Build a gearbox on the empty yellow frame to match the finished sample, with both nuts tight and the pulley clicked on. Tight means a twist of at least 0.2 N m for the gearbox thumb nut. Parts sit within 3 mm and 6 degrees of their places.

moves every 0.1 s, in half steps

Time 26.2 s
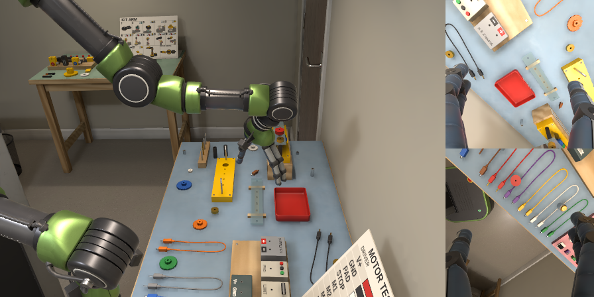C531 R446649358500600499573500432126t500425646i512574647m488574647e380569371 L521650477500600500428500569126t500575645i512426647m488426647e449578469

R496498500 L496498500
B501502503
B503508510
L499498502 B505517519
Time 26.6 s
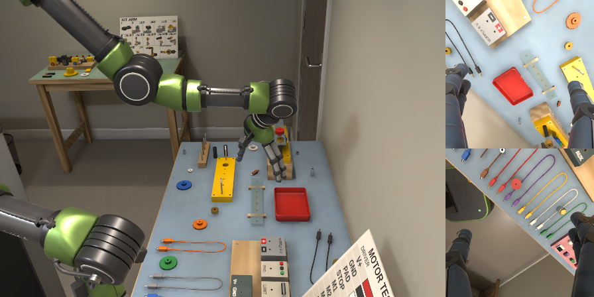C531 R449649361500600500574500433126t500425646i512574647m488574647e382569372 L522649481500600500427500568126t500575645i512426647m488426647e450578471

B508525528
B510532537
B511539545
B513546552
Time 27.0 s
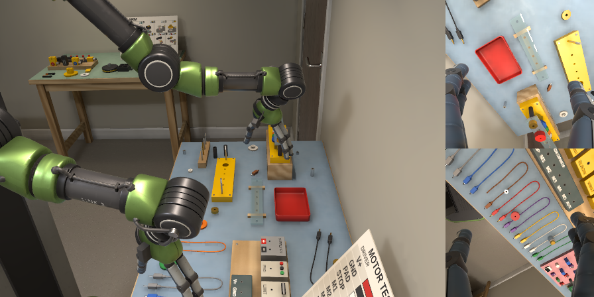C531 R473650383500600500582500442126t500425646i512574647m488574647e402569385 L531650512500600500419500559126t500575645i512426647m488426647e459578490

B514550558
B515553562
B515556565
B516558567
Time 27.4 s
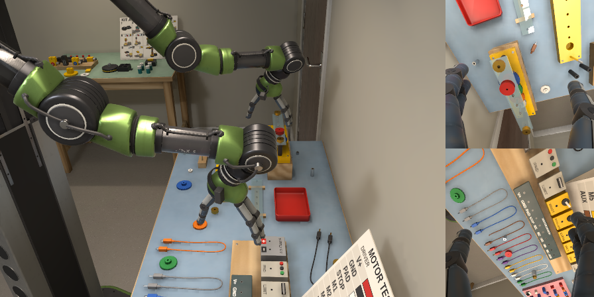C531 R503650424500600499591500459126t500425646i512574647m488574647e432569411 L535650561500600500409500542126t500575645i512426647m488426647e468578525

B515558567
B515556565
B515554562
B514550558
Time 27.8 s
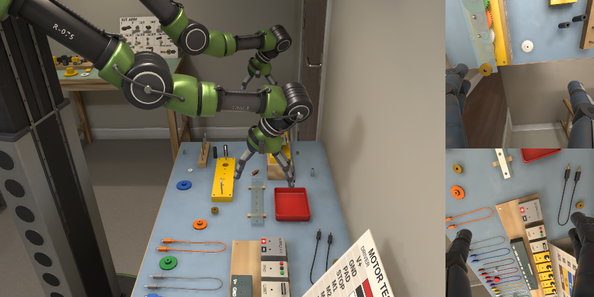C531 R526650471500600499598500478126t500425646i512574647m488574647e459569444 L530650612500600499403500523126t500575645i512426647m488426647e471578563

B513545553
B511539546
B510533538
B508525530
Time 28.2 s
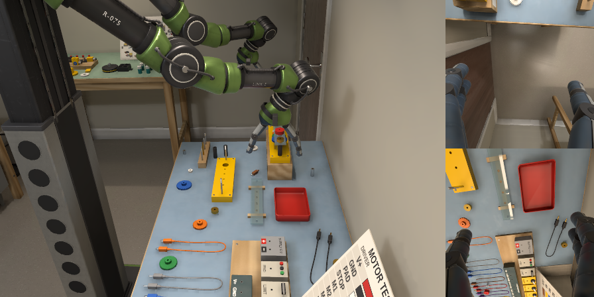C531 R535649505500600499600500491126t500425646i512574647m488574647e473569471 L521650644500600499401500510126t500575645i512426647m488426647e468579591

B506517521
B503509511
hold
hold
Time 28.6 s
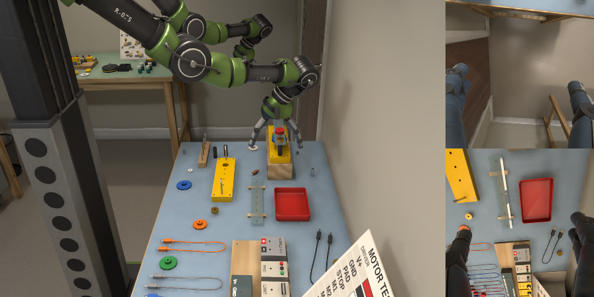C531 R536650512500600499600500494126t500425646i512574647m488574647e477569479 L518650651500600499400500507126t500575645i512426647m488426647e467579598

hold
hold
hold
hold
